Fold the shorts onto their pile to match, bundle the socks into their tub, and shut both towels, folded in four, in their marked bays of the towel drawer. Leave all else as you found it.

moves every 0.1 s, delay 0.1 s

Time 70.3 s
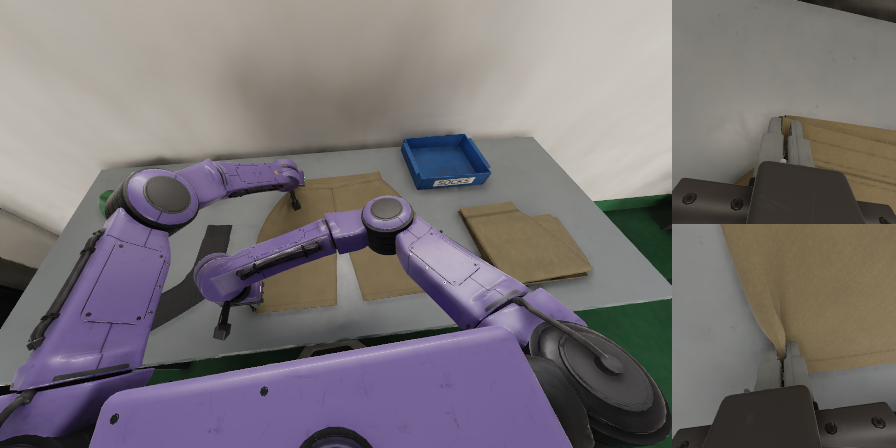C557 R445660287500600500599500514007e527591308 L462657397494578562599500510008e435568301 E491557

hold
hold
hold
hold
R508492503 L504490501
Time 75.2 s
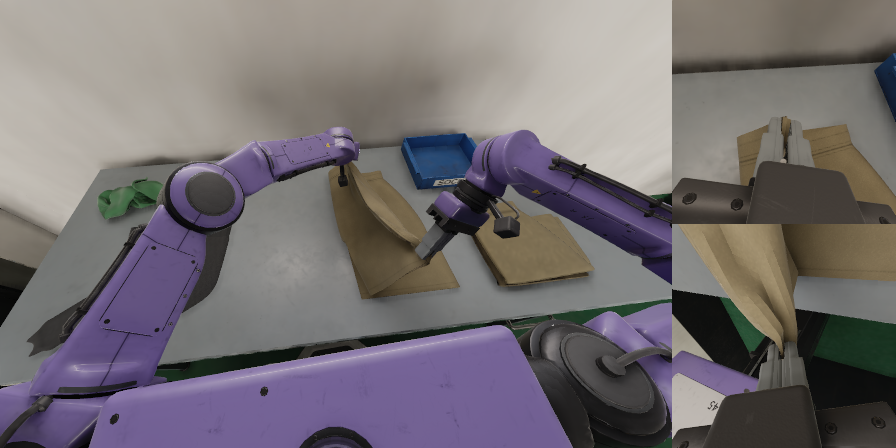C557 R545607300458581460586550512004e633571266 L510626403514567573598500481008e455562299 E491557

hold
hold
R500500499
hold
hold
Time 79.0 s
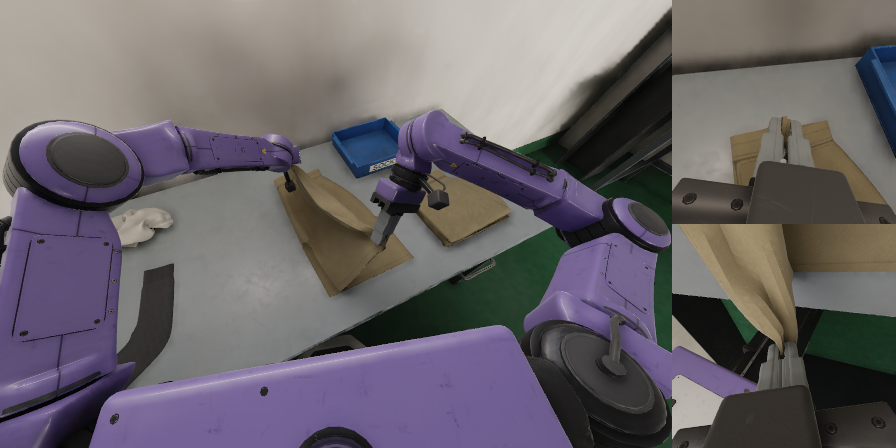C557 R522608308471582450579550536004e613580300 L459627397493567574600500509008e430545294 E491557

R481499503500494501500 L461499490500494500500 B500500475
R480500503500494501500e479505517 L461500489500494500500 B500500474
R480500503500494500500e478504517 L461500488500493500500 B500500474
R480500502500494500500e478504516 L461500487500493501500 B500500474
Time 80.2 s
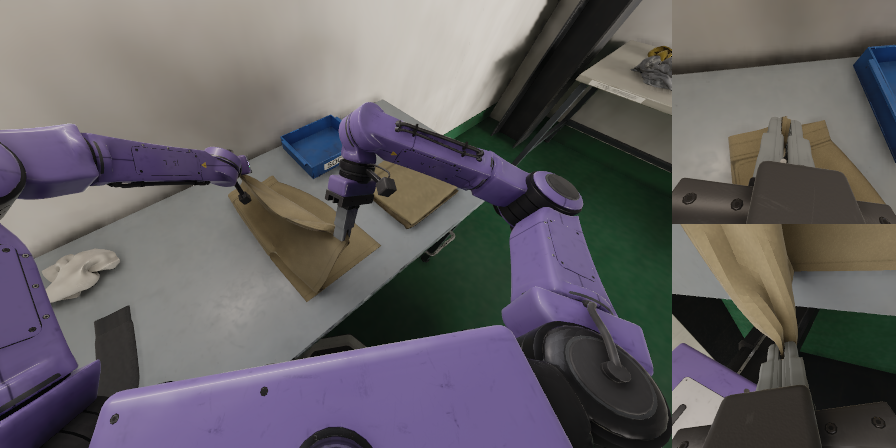C557 R502608309483581444569550552004e591580314 L421626382477567571595500531008e410537283 E491557

R479500499500493500500e475503509 L463500480500494501500 B500500475
R479500499500493500500 L463499480500493500500 B500500475
R480500498500494500500 L463500479500493500500 B500500475
R480499497500494500500 L465500479500493500500 B500500476
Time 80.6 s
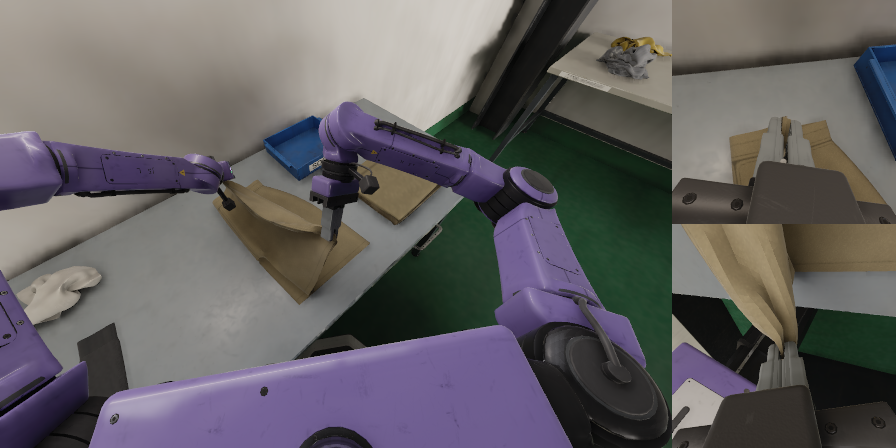C557 R495608309487581443565550557004e583581317 L409626375472567569593500538008e404535278 E491557

R481500497500494500500 L466500478500494500500 B500500476
R481500497500494500500 L467499478501494500500 B500500477
R481500497500494500500 L467500478500494500500 B500500477
R481499497500494500500e476499504 L468500478500494501500 B500500478
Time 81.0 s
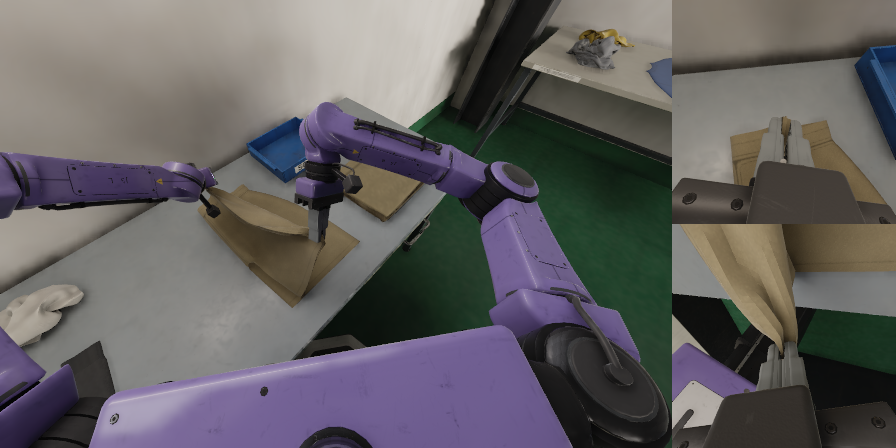C557 R489608308491582443561550562004e575580319 L398626368467567567590500544007e397534272 E491557

R482499496500494500500e477500503 L469500478500494501500 B500500478
R483499496500494500500 L471500478500494500500 B500500478
R483500496500494500500 L472499478500494500500 B500500479
R483500496499495500500 L473500477500494500500 B500500480
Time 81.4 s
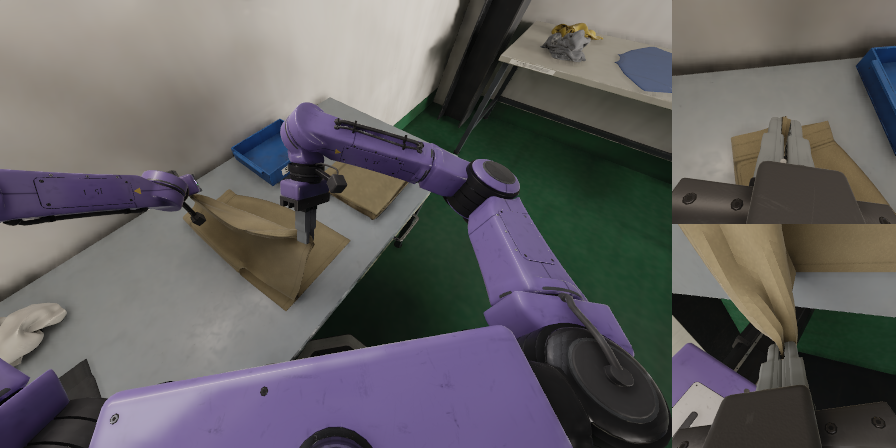C557 R483608307495582442556550566004e567579320 L388626361463567564587500550007e392534266 E491557

R484500495499495500500 L473500477500494500500 B500500481
R484499495500495500500 L474500478500494500500 B500500481
R485499495500495500500 L476500479500495500500 B500500482
R486499495500495501500e483502499 L478500479500495501500 B500500483
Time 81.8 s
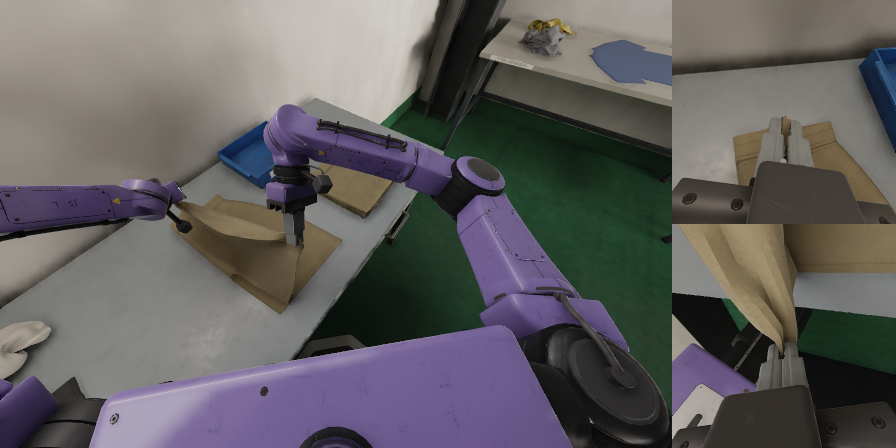C557 R478608305499581442552550569004e560578320 L380626353459567562583500556007e388534259 E491557

R487500495500495501500 L478500479500495501500 B500500484
R487500495500496500500 L479500480500495501500 B500500485
R488500496500496500500 L481499481500496500500 B500500485
R489499496500496500500 L482500482500496500500 B500500486
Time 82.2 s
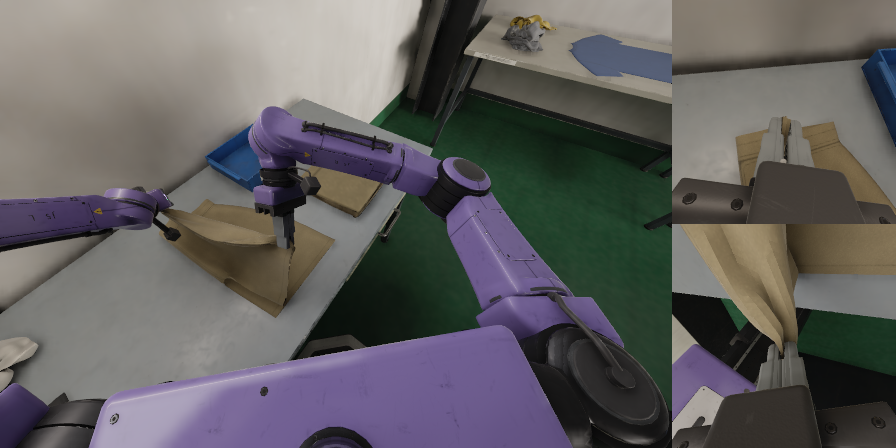C557 R473608304502582442549550572004e555578320 L373626346455567560580500560007e385534254 E491557

R489499496500496500500 L484500482500496500500 B500500487
R490500495500496500500 L484500483500496500500 B500500489
R490500496499497500500 L485499485500497500500 B500500489
R491500496499497500500 L486500485500497500500 B500500490
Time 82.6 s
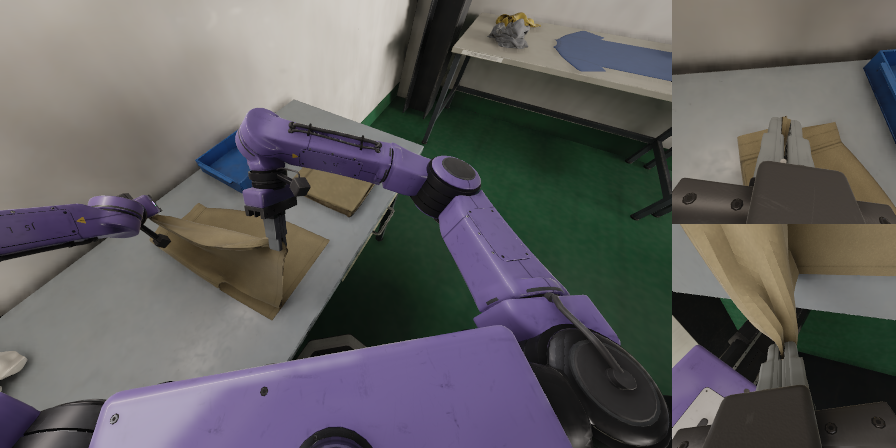C557 R470608302504582442545550574004e550577319 L368626341453567558578500563007e383534248 E491557

R492499497500497500500 L488500486500497501500 B500500491
R493500497500497500500 L489500487500497501500 B500500492
R494499497 L490500488500497500500 B500500493
R495500497500498500500 L491500490 B500500494
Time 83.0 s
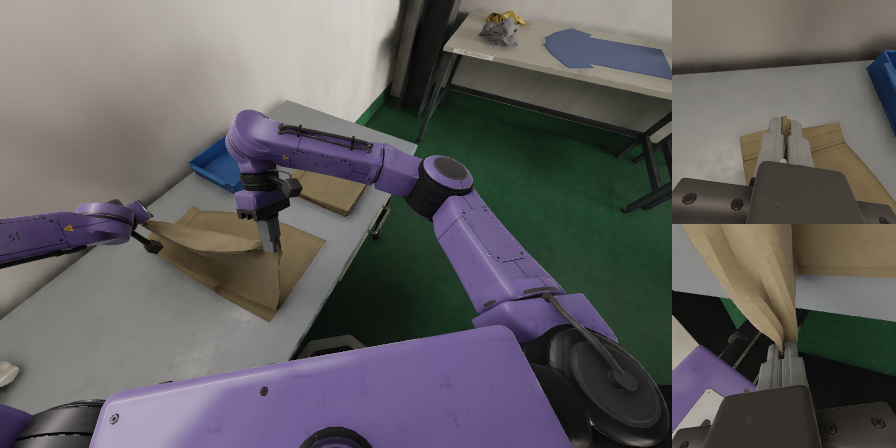C557 R467608301506581442543550575004e547576319 L364626336451567556575500566007e382534245 E491557

R495499497 L492500491500498500500e496502490 B500500496
R496500497500498500500 L493500492 B500500497
R496500498 L494500493500498501500 B500500497
R497500498 L495499495
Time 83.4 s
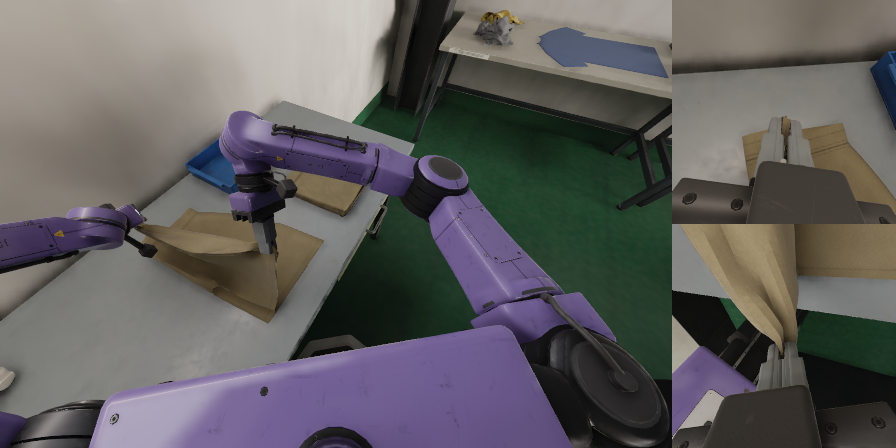C557 R466608300507582443541550576004e545576318 L362627333450567555574500567007e381534242 E491557

Re497504499 L497499496
R499499499499499500500 L497500496
R499499499 L498500497
hold
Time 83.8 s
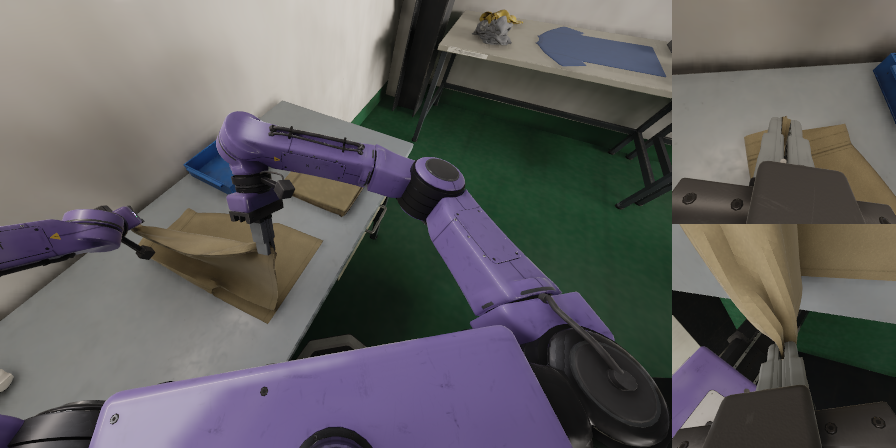C557 R465608300507581442541550576004e543577318 L361626332449567555574500568007e381534241 E491557

R500500499
hold
hold
hold
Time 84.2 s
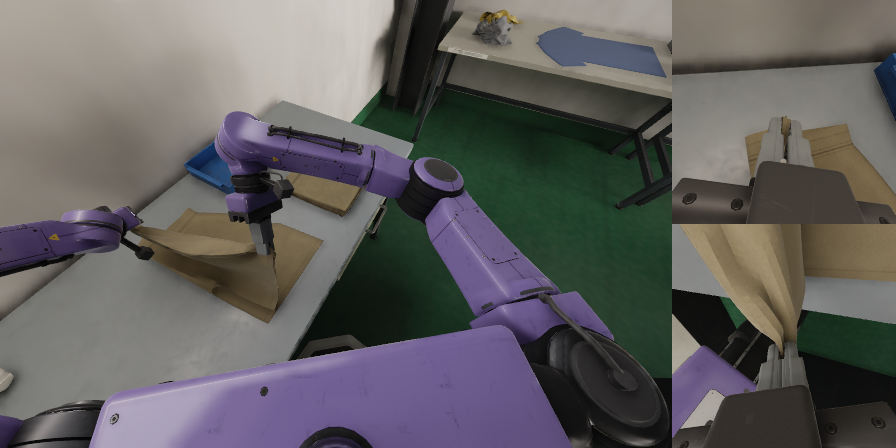C557 R465608300507581442541550576004e543577318 L360626332449567555574500568007e381534241 E491557

hold
hold
hold
E506500
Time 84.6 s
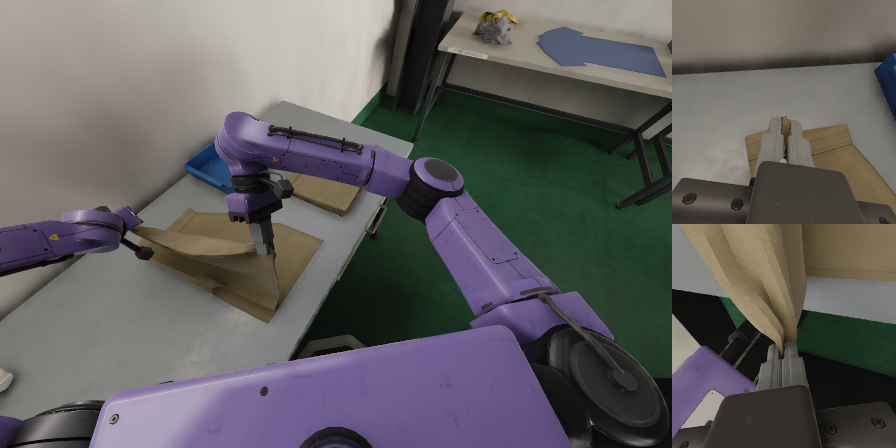C557 R465608300507581442541550576004e543577318 L361626332449567555574500568007e381534241 E491557

E527502
E559505
E590508
E608509
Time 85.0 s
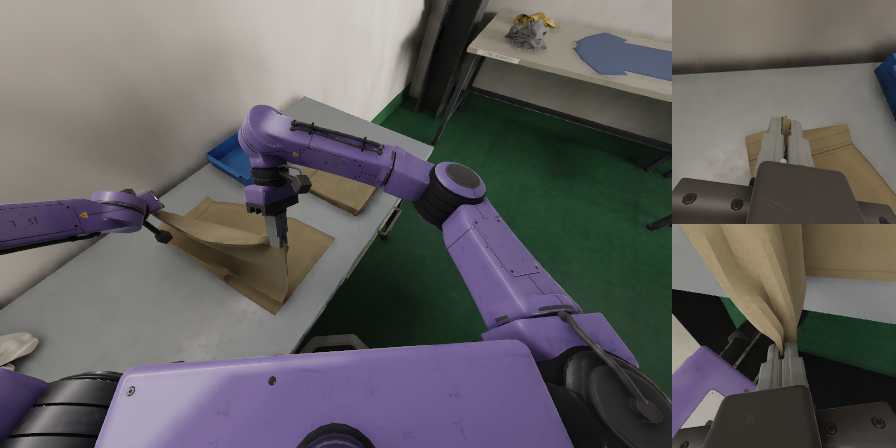C558 R478608306496581442554550567004e558576309 L382626357461567563585500553007e384534264 E502558

E606509
E583507
hold
hold
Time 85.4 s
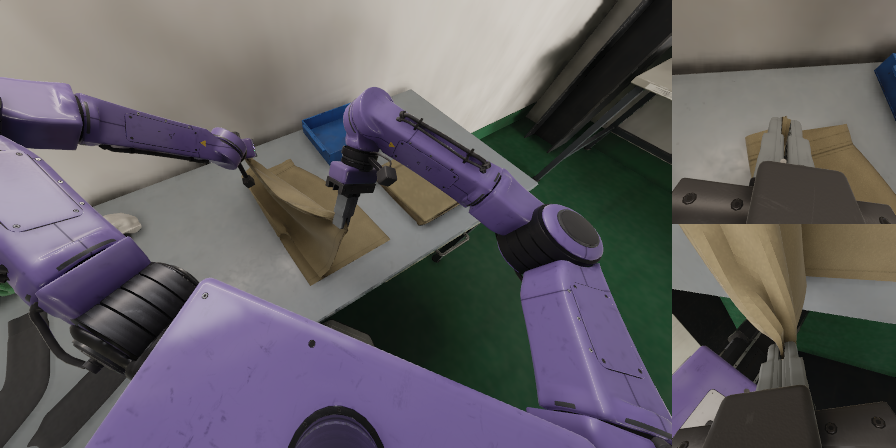C560 R507607311475581447576550542004e583576283 L437625394487567573599500517007e404533306 E524560

hold
hold
hold
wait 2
R494493497502500498500
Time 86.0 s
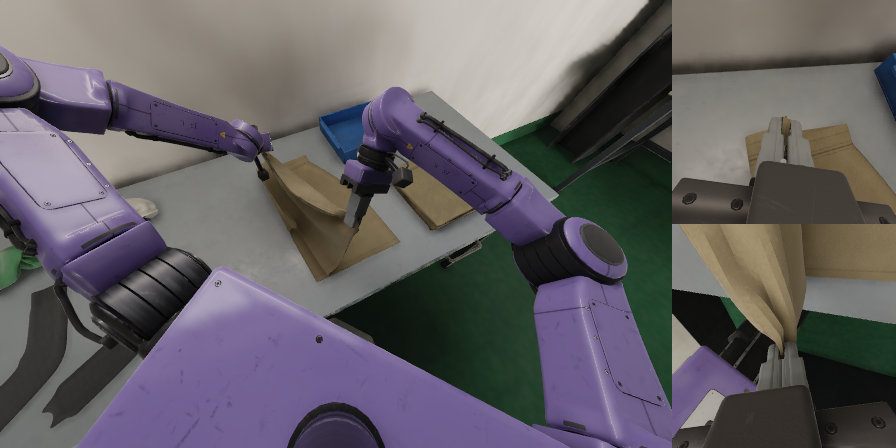C560 R509607310474581448577550540004e584576281 L441625396489567574599500514007e406533309 E526560

R487487494504501497500
R482481491506501495500
R480479490506502495500
R480477490506502495500e488481504
